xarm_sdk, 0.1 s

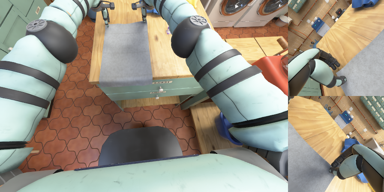R 796 -75 850, 5 1 -100, 100 8 5, 0, tips 12 34 103, 14 48 105, 3 46 104. L 798 134 842, 0 0 -100, -100 -1 0, 27, tips 13 -21 104, 18 -59 105, 3 -61 105. Base. Head -6 54. Camera 200 -8 1219, 34 -6 -94, -10 -100 3
right.set_servo_cartesian([796.3, -75.0, 850.2, 176.9, -0.1, 94.4])
right.set_gripper_position(3)
right.move_thumb(11.7, 34.3, 103.2)
right.move_index(13.7, 48.3, 105.0)
right.move_middle(3.4, 46.2, 104.4)
left.set_servo_cartesian([798.4, 134.3, 841.7, 179.9, -0.3, -89.7])
left.set_gripper_position(286)
left.move_thumb(13.1, -20.6, 104.3)
left.move_index(17.6, -59.5, 105.3)
left.move_middle(3.4, -61.2, 105.1)
base.move(0.0, 0.0, 0.0)
head.move(-5.7, 54.4)

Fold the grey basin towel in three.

right.set_servo_cartesian([796.5, -74.5, 850.2, 176.9, -0.1, 94.4])
right.set_gripper_position(0)
right.move_thumb(15.8, 55.1, 93.3)
right.move_index(16.4, 32.6, 98.3)
right.move_middle(3.9, 41.2, 101.7)
left.set_servo_cartesian([798.0, 135.3, 837.5, 180.0, -0.1, -89.6])
left.set_gripper_position(310)
left.move_thumb(12.6, -18.4, 104.7)
left.move_index(17.6, -60.1, 105.3)
left.move_middle(3.4, -60.5, 105.1)
base.move(-0.1, 0.0, 0.0)
